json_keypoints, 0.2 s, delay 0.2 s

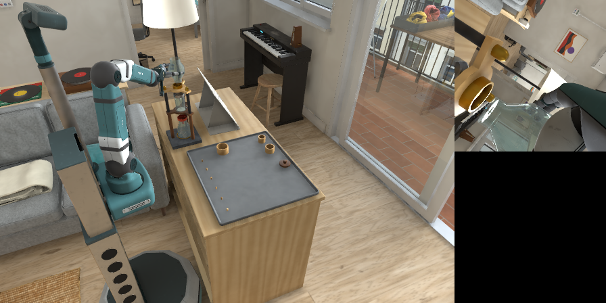R 497 427 433, 96 16 -21, -17 99 2, 76, tips 16 2 125, 22 94 126, 5 93 126. Base. Camera -37 -1041 1094, 38 69 -62, 86 -51 -4
{"arm": {"points": [381.1, 407.2, 459.0, 504.7, 379.5, 432.7, 488.7, 474.5, 434.2], "thumb": [15.7, 2.0, 124.6], "index": [21.6, 93.8, 126.0], "middle": [4.5, 92.9, 125.6]}, "base": [0.0, 0.0, 0.000]}

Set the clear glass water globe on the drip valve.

{"arm": {"points": [375.4, 415.1, 450.0, 498.0, 396.7, 423.8, 483.3, 476.7, 425.0], "thumb": [16.2, 24.0, 124.5], "index": [20.2, 79.4, 126.9], "middle": [3.9, 84.2, 124.5]}, "base": [0.2, 0.0, 0.000]}
